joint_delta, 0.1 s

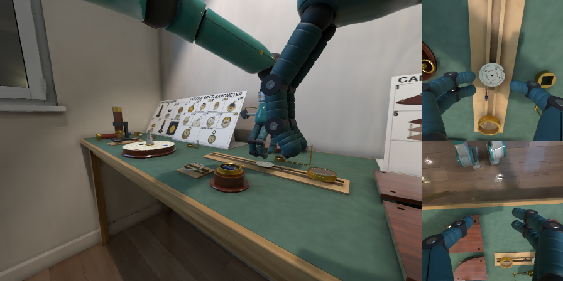R joints 133 40 -75 122 108 -86 30, 319 26 133, 0 0 -100, 15 99 0, 63, tips 0 -40 145, 12 39 146, -12 39 147. L joints 133 51 -115 75 -62 68 33, 614 160 37, -1 1 -100, 99 -15 -1, 49, tips 0 34 130, 12 -32 131, -12 -32 131. Torso joints 355. Base. Camera 169 51 154, 82 54 -17, 55 -83 0

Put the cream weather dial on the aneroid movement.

R500500500500500500500501t500499500i500501500m500500500 L495499500500496495500499t500500500i500501500m500501500
